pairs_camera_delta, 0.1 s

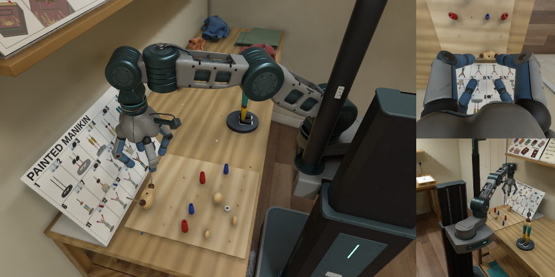R -167 48 727, 0 73 68, -87 34 -36, 66, tips 0 -43 158, 42 0 157, 0 42 158, -42 0 158. Base. Camera 758, 0 -73 -68

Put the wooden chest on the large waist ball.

position x=-15 y=+34 z=+21 rotation rx=+0.0 ry=-0.3 rz=+0.3 grip=+1 thumb thumb_x=+0 thumb_y=+1 thumb_z=+0 index index_x=+0 index_y=+0 index_z=+0 middle middle_x=+0 middle_y=+0 middle_z=+0 ring ring_x=+0 ring_y=+0 ring_z=+0 | base forward=+0 left=+0 turn_left=+0.0
